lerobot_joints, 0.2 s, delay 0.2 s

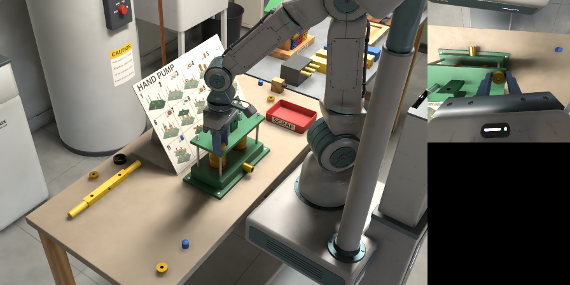R joints -48 -1 -25 138 -1 44 -167, 332 114 162, -1 0 -100, -19 98 0, 33. Torso joints 505. Base. Camera -292 920 965, 49 -61 -61, -78 -63 0
{"j1.pos": -47.9, "j2.pos": -1.3, "j3.pos": -24.7, "j4.pos": 138.1, "j5.pos": -0.9, "j6.pos": 43.5, "j7.pos": -167.2, "grip.pos": 30, "t1.pos": 504.5, "forward.pos": 0.0, "left.pos": 0.0, "turn_left.pos": 0.0}

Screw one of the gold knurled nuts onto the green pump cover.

{"j1.pos": -47.9, "j2.pos": -1.1, "j3.pos": -24.7, "j4.pos": 138.0, "j5.pos": -0.8, "j6.pos": 43.4, "j7.pos": -167.6, "grip.pos": 25, "t1.pos": 504.5, "forward.pos": -0.1, "left.pos": 0.1, "turn_left.pos": 0.0}
